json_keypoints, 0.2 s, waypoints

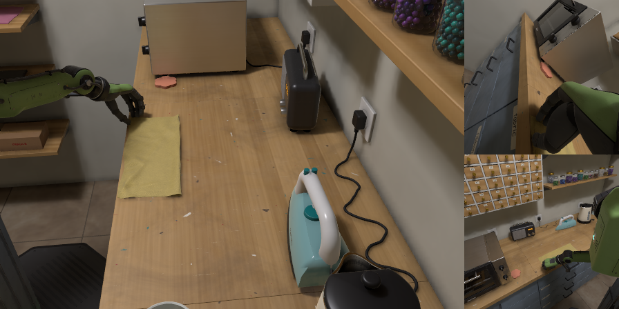R 345 -208 17, 22 -26 -94, 94 30 14, 20, tips 14 29 124, 21 65 125, 4 65 125, -12 66 122. Camera -328 -1134 692, 63 51 -59, 63 -78 0
{"arm": {"points": [318.1, -177.1, 129.8, 325.7, -214.0, 14.0, 363.8, -202.0, 19.8], "thumb": [14.2, 29.4, 123.5], "index": [21.0, 64.9, 125.3], "middle": [4.1, 64.6, 125.3], "ring": [-12.3, 65.6, 121.6]}}

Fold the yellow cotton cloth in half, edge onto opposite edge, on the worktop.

{"arm": {"points": [317.1, -178.4, 134.8, 329.7, -213.3, 19.8, 356.2, -205.1, 23.6], "thumb": [16.1, 38.2, 121.6], "index": [21.1, 59.9, 124.3], "middle": [4.1, 62.6, 124.3], "ring": [-12.3, 59.6, 121.6]}}
